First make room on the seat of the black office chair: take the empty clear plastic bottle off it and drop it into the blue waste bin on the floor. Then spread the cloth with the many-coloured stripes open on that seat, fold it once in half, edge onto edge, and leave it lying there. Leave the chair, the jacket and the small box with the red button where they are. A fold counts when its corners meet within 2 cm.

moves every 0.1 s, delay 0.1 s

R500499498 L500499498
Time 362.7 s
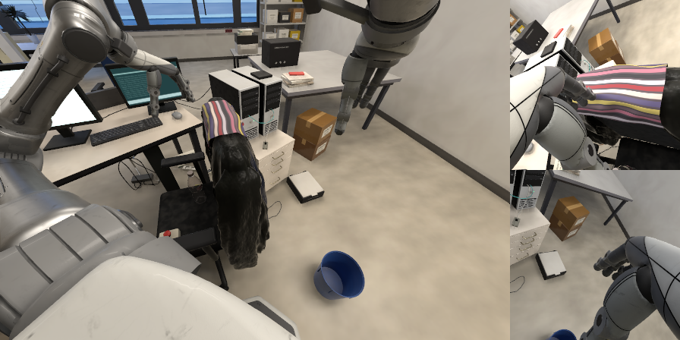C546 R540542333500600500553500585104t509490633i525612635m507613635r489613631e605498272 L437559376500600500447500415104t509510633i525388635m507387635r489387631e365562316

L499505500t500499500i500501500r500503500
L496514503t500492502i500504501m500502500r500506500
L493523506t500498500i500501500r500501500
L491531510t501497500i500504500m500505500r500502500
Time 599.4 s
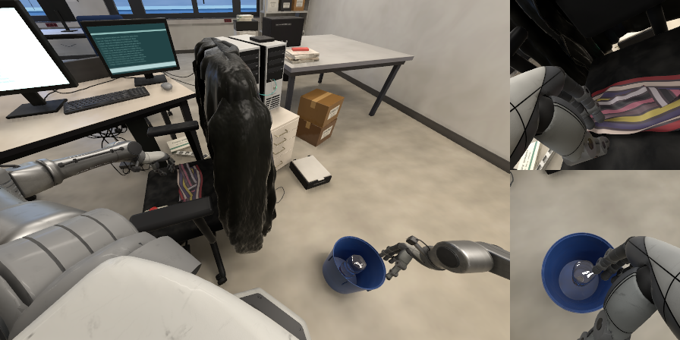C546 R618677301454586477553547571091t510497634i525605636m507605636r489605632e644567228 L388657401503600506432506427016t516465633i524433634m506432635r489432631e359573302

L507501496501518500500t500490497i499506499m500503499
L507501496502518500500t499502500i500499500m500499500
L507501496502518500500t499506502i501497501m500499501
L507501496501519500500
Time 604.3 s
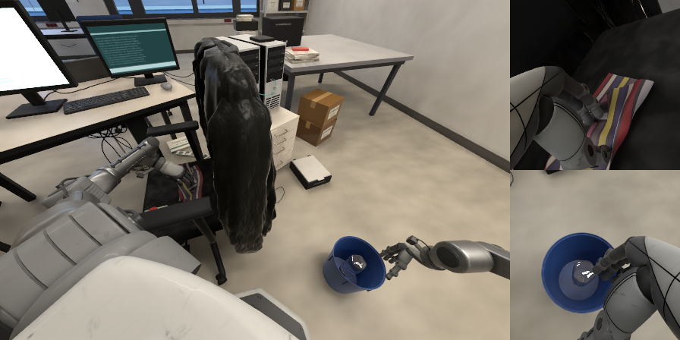C546 R618677301454586477553547571091t510497634i525605636m507605636r489605632e644567228 L405674394517598509403515521039t514478634i525424635m506424635r489423631e378599319

L502500499499497492500t499506501i500497500m500497500r500497500
L503500499499497494500t499508500i500495500m500495500r500495500
L503500498499497495500t499506500i500498500m500498500r500497500
L504501498499497497500t499508500i500495500m500495500r500495500
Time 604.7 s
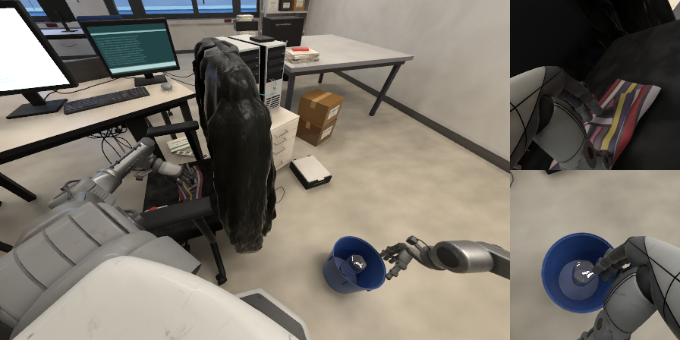C546 R618677301454586477553547571091t510497634i525605636m507605636r489605632e644567229 L406673395527596508405526516050t513484634i525418635m506418635r489418631e380600319

L505501498500498500500t499505500i500497500m500497500r500497500
L505501498500498502500t499507500i500495500m500495500r500495500
L505501498500498503500t499504500i500497500m500497500r500497500
L505501498501498504500t499506500i500495500m500495500r500495500
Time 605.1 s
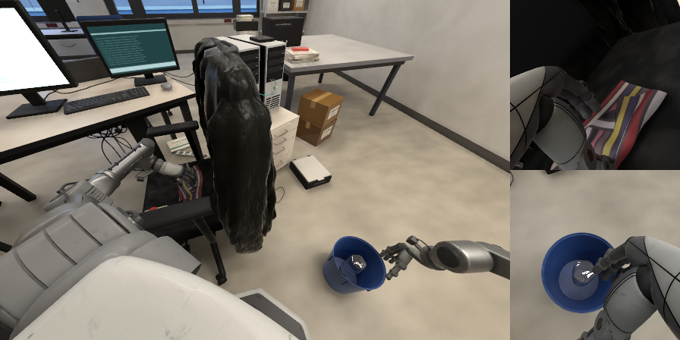C546 R618677301454586477553547571091t510497634i525605636m507605636r489605632e644567228 L408673394527596509404525513062t512491634i525413635m506413635r489412631e378601317

L506502498501498505500t499503500i500497500m500497500r500497500
L506502499501498505500t499505500i500495500m500495500r500495500
L506501499501498506500t500503500i500497500m500497500r500497500
L506501499500499506500t499505500i500495500m500495500r500495500
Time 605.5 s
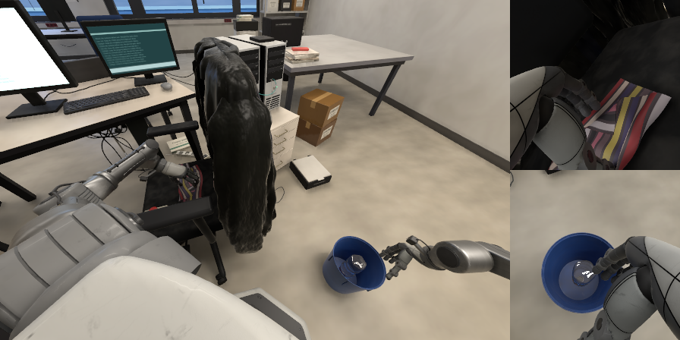C546 R618677301454586477553547571091t510497634i525605636m507605636r489605632e644567228 L410674394518598510402517510072t511496634i525408635m506408635r489407631e376600314

L505501498500499505500t500502500i500497500m500497500r500497500
L505501499501499504500t499504500i500495500m500495500r500495500
L505501499501499503500
L506501499501499503500t499505500i500494500m500494500r500494500
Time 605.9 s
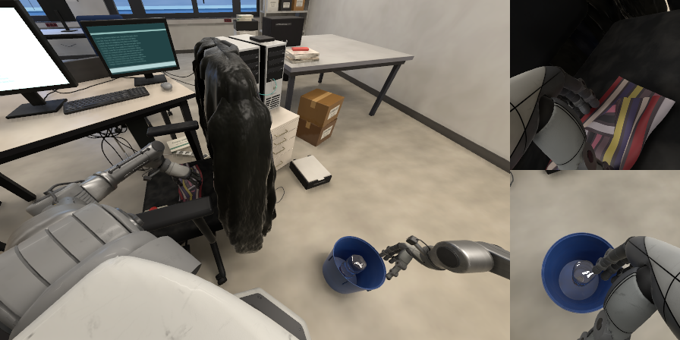C546 R618677301454586477553547571091t510497634i525605636m507605636r489605632e644567228 L412675394510599511401509509082t510501633i525403635m506403635r489402631e374598313

L505501499t500502500i499497500m500497500r500497500
L504501499500499501500t499503500i499495500m500495500r500495500
L504501499t499506499i500493500m500493500r500493500
Lt499507499i500492500m500490500r500491500
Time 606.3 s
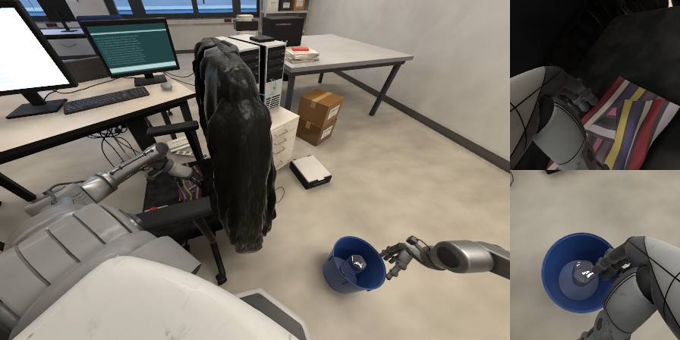C546 R618677301454586477553547571091t510497634i525605636m507605636r489605632e644567228 L413676394506599512400505507093t509506633i525397635m506397636r489396632e374598312

L501501499t499508497i500491497m500490498r500490498
Lm500493498r500493498
Lt499505497i500496498r500496498
Lt500503498
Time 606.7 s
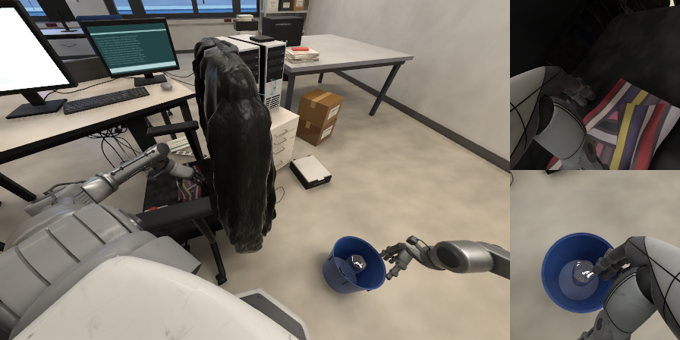C546 R618677301454586477553547571091t510497634i525605636m507605636r489605632e644567228 L414676394506599512400505507104t508515631i525386633m507385634r489384630e374598312

Lt500504498
Lt500504498
Lt500501498
Lt500497501
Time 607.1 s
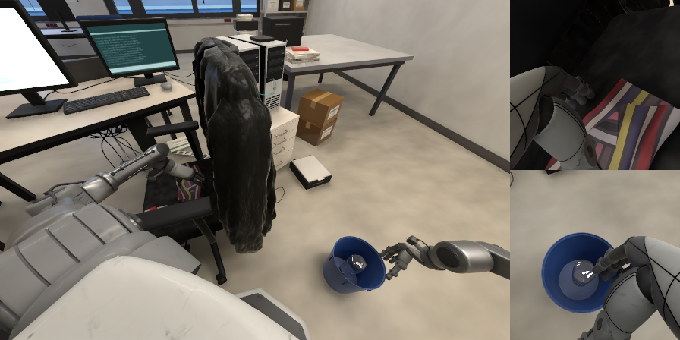C546 R618677301454586477553547571091t510497634i525605636m507605636r489605632e644567228 L414676393506599512400505507104t508519629i525384633m507384634r489383629e374598312

Lt501495503
hold
Lt500496501
L500498499t501496501
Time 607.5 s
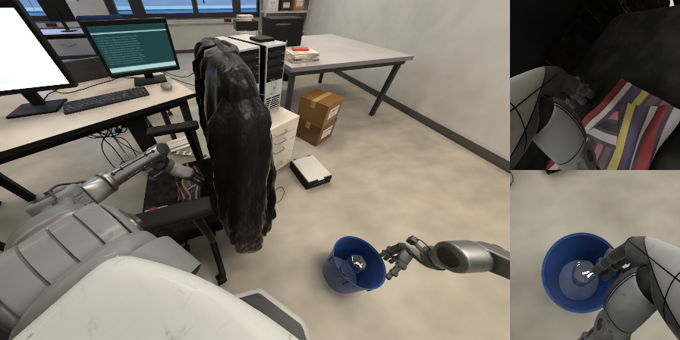C546 R618677301454586477553547571091t510497634i525605636m507605636r489605632e644567228 L414676393506599512400505507104t508517630i525384633m507384634r489383629e374598312

L500494499
L500490499t500498501i500501501m500502501r500501501
L500488499t500497502i500504502m500506501r500505502
L499488500t501494502i500508502m500509501r500508502
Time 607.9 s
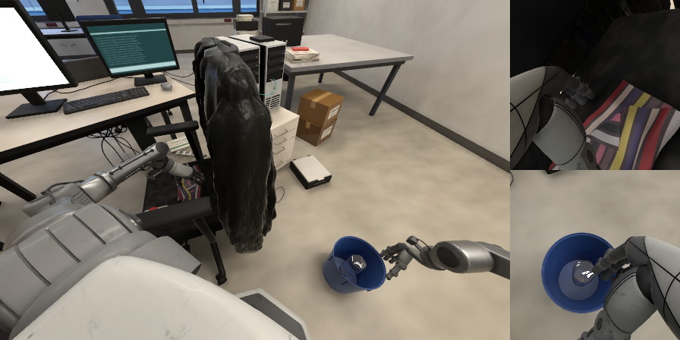C546 R618677301454586477553547571091t510497634i525605636m507605636r489605632e644567228 L414674393506599512400505507104t508513631i525384633m507384634r489383629e373597312

L496489500500503500500t501491502i500510502m500510501r500510501
L493491500500506499500t501491501i500509501m500510501r500510500
L491494501501508499500i500509500m500510500r500510500
L490497501501509500500t501496500i500509500m500511500r500510500
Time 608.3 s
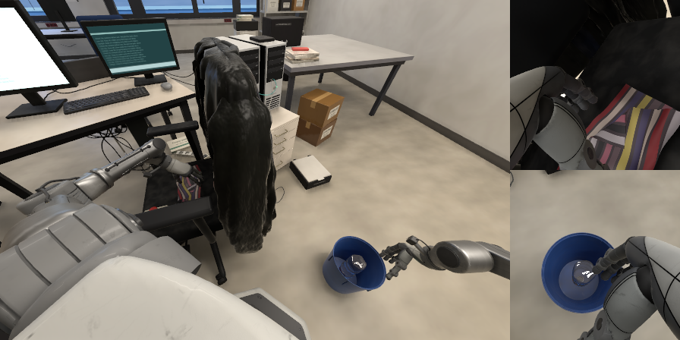C546 R618677301454586477553547571091t510497634i525605636m507605636r489605632e644567228 L413670394507599511401506511092t510503634i525395636m507396635r489395631e372595313

L489498500500509501500t501495500i500510500m500511500r500510500
L489498500500509500500t501492500i500510500m500511500r500510500
L489499500500509500500t502491500i500510500m500510500r500511500
L490499501501508500500t502490500i500510500m500510500r500511500
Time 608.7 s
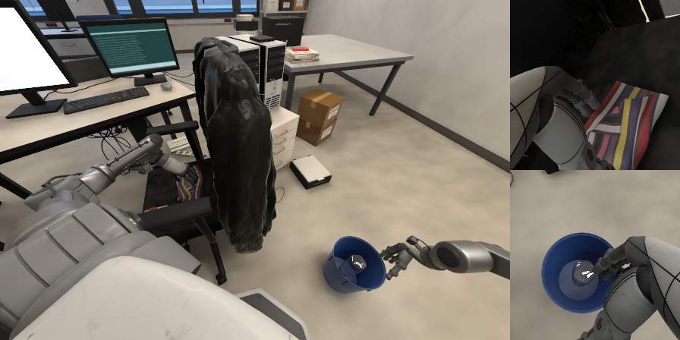C546 R618677301454586477553547571091t510497634i525605636m507605636r489605632e644567228 L408669394509599511403506525071t511496634i525408636m506411635r489408631e374595316

L490498500501508501500t502490500i500511500m500510500r500511500
L490498500500509501500t502489500i500511500m500511500r500510500
L489498500500509500500t502489500i500511500m500511500r500510500
L490498501500508500500t502490501m500505500r500505500
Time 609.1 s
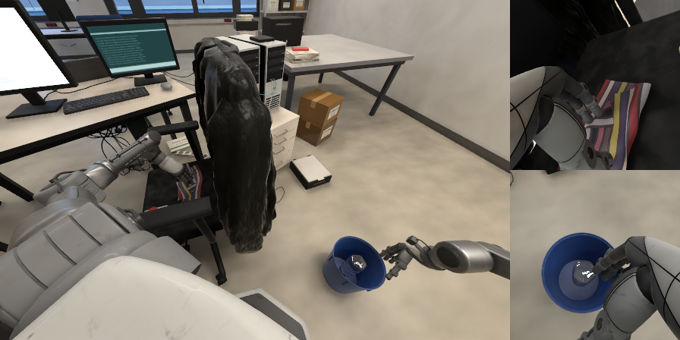C546 R618677301454586477553547571091t510497634i525605636m507605636r489605632e644567228 L403669394510599511408506538044t513483634i525422636m506424636r489423631e377594320

L494498500500505500500t502490501i500506500m500504500r500505500
Lt502490500i500504500r500504500
Lt500493498i500506499m500504499
Lt500499500i500501500m500501500r500501500
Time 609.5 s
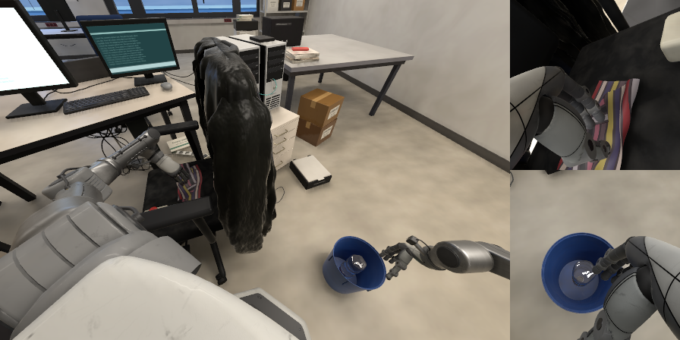C546 R618677301454586477553547571091t510497634i525605636m507605636r489605632e644567228 L400669395512599510411506545023t515470635i525431636m506431636r489431631e379594323

Lt500501500i500501500
Lt501491498i499504499m500502499
Lt500499500i500499500m500499500
L500499499t500500501m500499500
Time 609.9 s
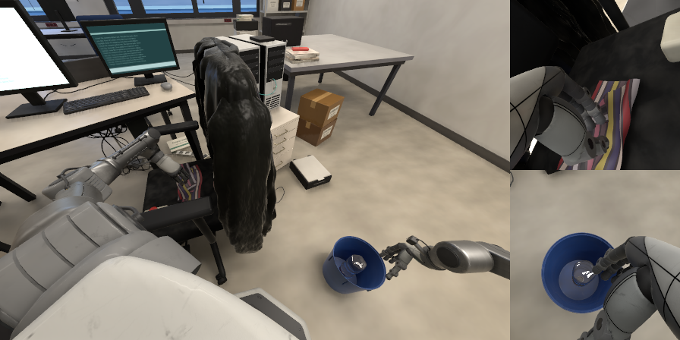C546 R618677301454586477553547571091t510497634i525605636m507605636r489605632e644567228 L401669395512599510411506545013t516464633i524436635m506434635r489432631e379594323

L500503499
L501506499
L501507499
L500508499
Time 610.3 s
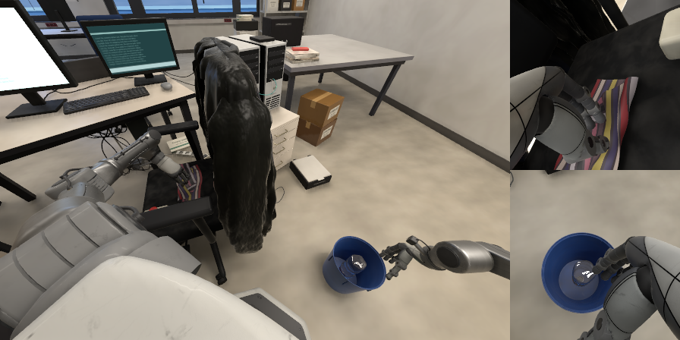C546 R618677301454586477553547571091t510497634i525605636m507605636r489605632e644567228 L401671395512599510411506545018t516466635i525433635m506432635r489432631e379595323

L500508499
L500506499
L500502499
hold
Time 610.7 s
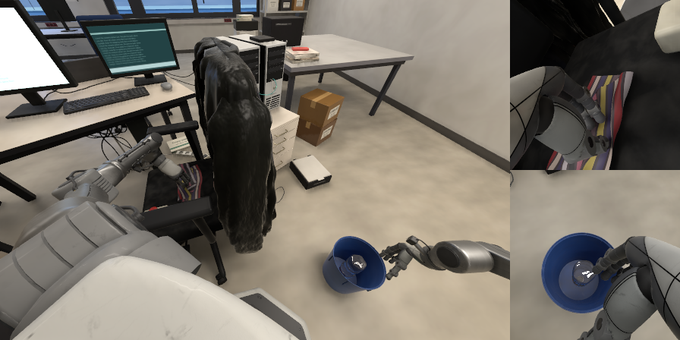C546 R618677301454586477553547571091t510497634i525605636m507605636r489605632e644567228 L401674395512599510411506545018t516466635i525433635m506432635r489432631e381597324

hold
L500500500
L500502500500500501500
L501502500
L501500499
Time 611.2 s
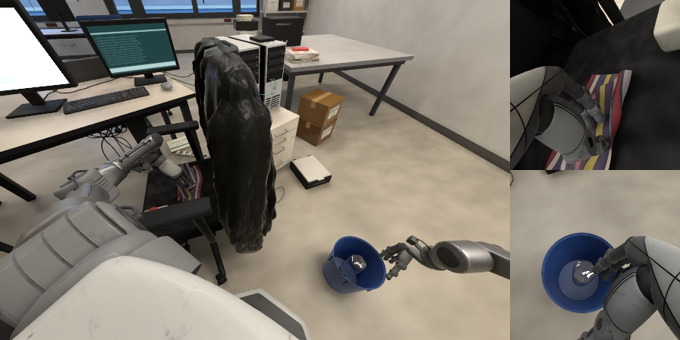C546 R618677301454586477553547571091t510497634i525605636m507605636r489605632e644567228 L400675395511599510411506545017t516466634i525433635m506432635r489432631e382597324

Lt500501500
L500500499
hold
hold
L501500499501498501500t499504500i500497500m500498500r500498500
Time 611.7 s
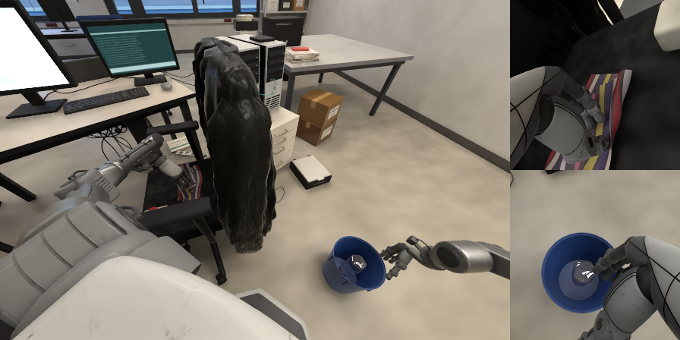C546 R618677301454586477553547571091t510497634i525605636m507605636r489605632e644567228 L401675395511599510411505545017t516466634i525433635m506432635r489432631e382597324

L502500499501494501500
L503500499500492500500t499506500i500495500m500497500r500497500
L503500499500492500500t499506500i500494500m500497500r500497500
L503500498500492500500t499506500i501494500m500497500r500497500
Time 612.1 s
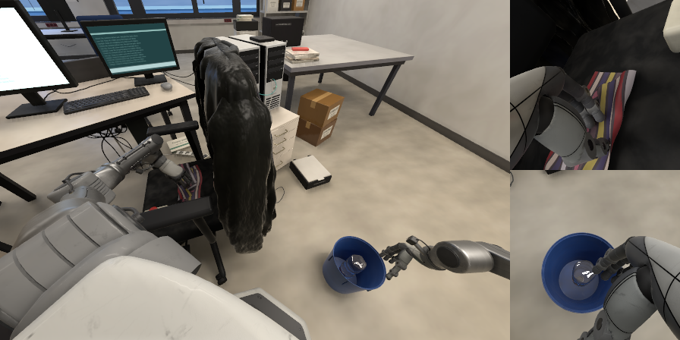C546 R618677301454586477553547571091t510497634i525605636m507605636r489605632e644567228 L401675395509599511408504538022t515469634i525431635m506430635r489429631e380597322

L504500498501493500500t499508500i501493501m500496500r500496500
L504500498501494500500t499507500i500493501m500496500r500496500
L503500499500495500500t499508500i500491501m500495500r500496500
L503501499500495500500t499507500i500491500m500496500r500496500
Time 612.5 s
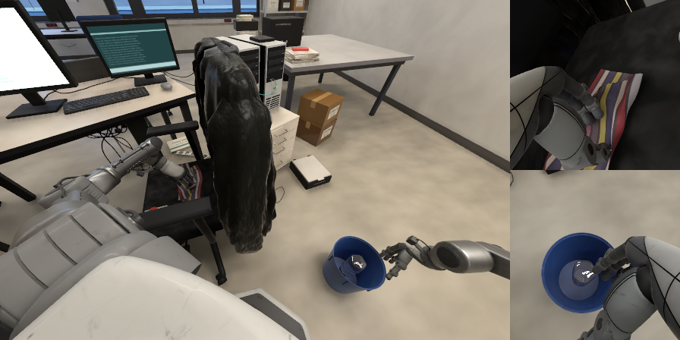C546 R618677301454586477553547571091t510497634i525605636m507605636r489605632e644567228 L403675395507599512404504528035t514476634i525425635m507425635r489424631e377598318

L504501499500496500500t499509500i500490500m500496500r500496500
L504500499501496501500t499509500i500490500m500496500r500496500
L503500499501496501500t498509500i500490500m500495500r500495500
L502500499t499508501
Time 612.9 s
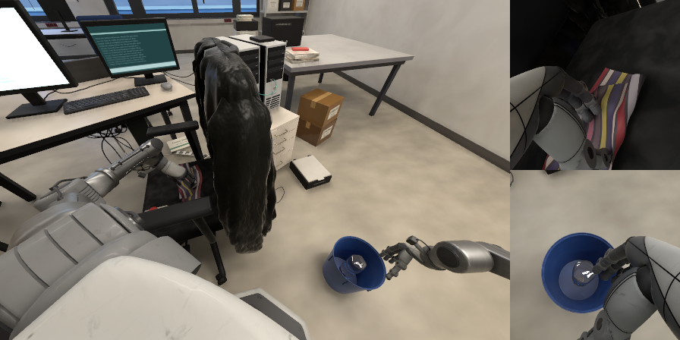C546 R618677301454586477553547571091t510497634i525605636m507605636r489605632e644567228 L404675395505599513402502521049t513483633i525417635m507419635r489419631e376598316

L502501498t499504501i501493501r500498500
Lt500500501i501496501m500501500r500501500
Lt501490499i500503500m500503499r500504500
Lt501481497i500508499m500505499r500504500
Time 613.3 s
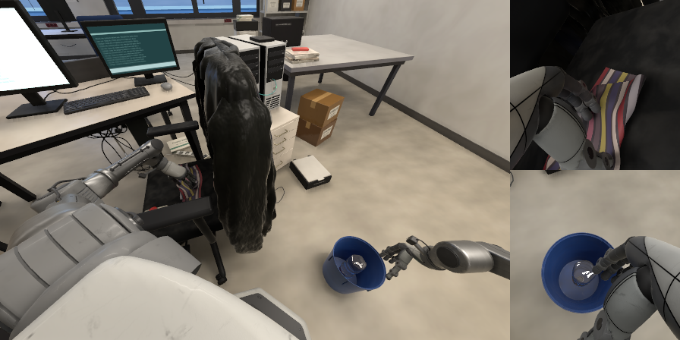C546 R618677301454586477553547571091t510497634i525605636m507605636r489605632e644567228 L405675395505599514402502520055t512486634i524414635m507417635r489416631e375598315

Lt502476496i499512499m500506499r500503500
Lt501486498r500503500
L499501500500500500500t499497500i500507500m500504500r500505500
Lt498503501m500503500r500507500
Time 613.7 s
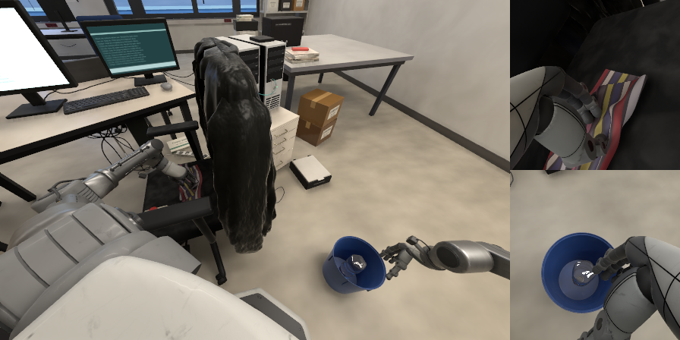C546 R618677301454586477553547571091t510497634i525605636m507605636r489605632e644567228 L405675395506599513402503520026t516464631i524422635m507423634r489421631e375598315

Lt498505502m500502501
L499501499i500503500r500504500
Lt499503501i500502500m500501501
Lt499502500r500502500
Lm500501500
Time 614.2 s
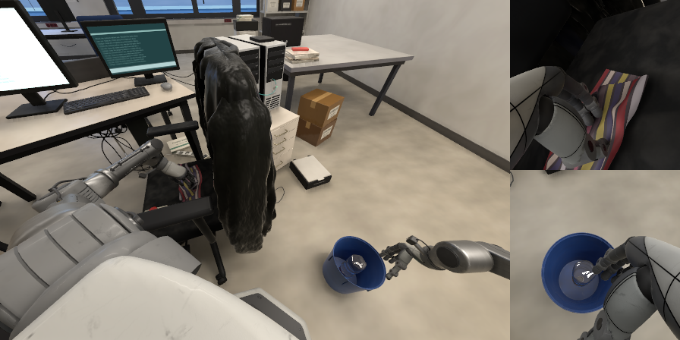C546 R618677301454586477553547571091t510497634i525605636m507605636r489605632e644567228 L405675395506599513402503520030t515470633i524422635m507426635r489429631e375598315

Lt499502500
L500501498500499500500t499505501i500499500m500496500r500495500
L501500498499498500500t499505501m500495500r500492500
L502501498500498500500t499509500i501495500m500492500r500489500
L503501499500498500500t499505500i501498500m500497500r500495500
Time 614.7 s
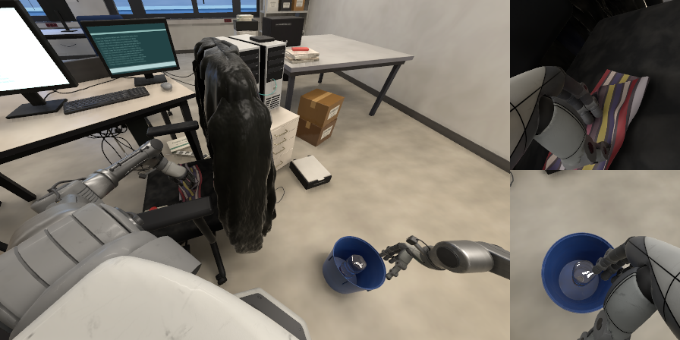C546 R618677301454586477553547571091t510497634i525605636m507605636r489605632e644567228 L405675395506599513402504518035t515474634i524422635m507423635r489423631e375598315

L503500499500498500500t499509500i501495500m500496500r500495500
L503500499500498500500i500496501m500498500r500498500
L503500498500498500500t498510500i500492501m500495500r500495500
L503500498500498497500t499507501i500494501m500498500r500498500
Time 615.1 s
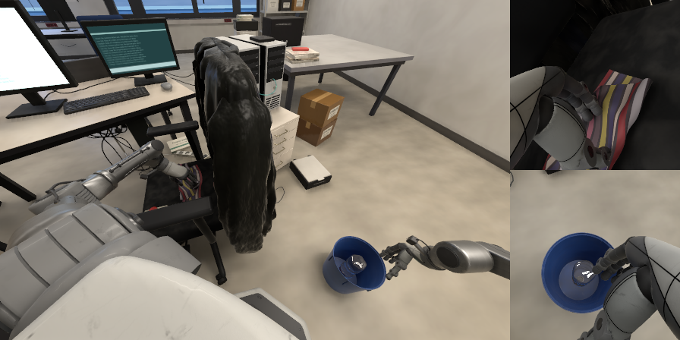C546 R618677301454586477553547571091t510497634i525605636m507605636r489605632e644567228 L407675394505599513401503515045t514480634i525420635m507418635r489417631e375598314

L502499499499498494500t498509500i500489500m500496500r500495500
L501499499499499493500t499506500i500495500m500498500r500498500
L501499499499499492500t499508500i500497500m500495500r500495500
L501500499499499493500m500497500r500497500
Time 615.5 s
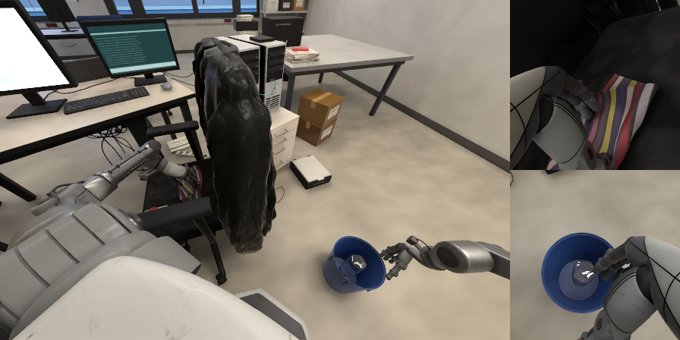C546 R618677301454586477553547571091t510497634i525605636m507605636r489605632e644567228 L408675394513598512401512512059t512487634i525410636m507413635r489413631e375600314

L502500499500498494500t499509500i500497500m500494500r500494500
L503501499500498496500t499507500i500498500m500497500r500497500
L504501499t498510500i500495500m500495500r500495500
L504502499500499499500t499507500i500497500r500497500
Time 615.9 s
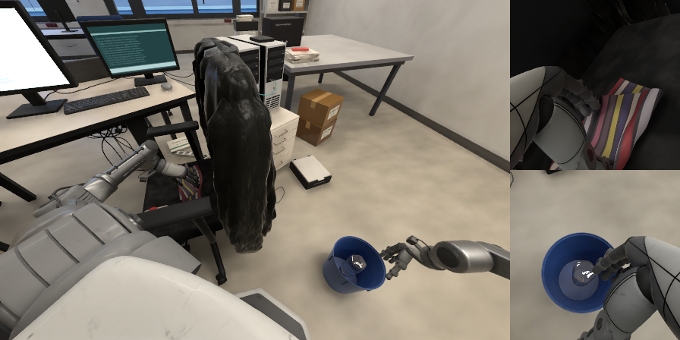C546 R618677301454586477553547571091t510497634i525605636m507605636r489605632e644567229 L409674394519597512402518510069t511493634i525408636m507408635r489407631e376601313

L504502499500499500500t499509499i500495500m500494500r500494500
L503502499m500496500r500496500
L504501499500499500500t499510499i500494500m500494500r500494500
L504501499500499501500
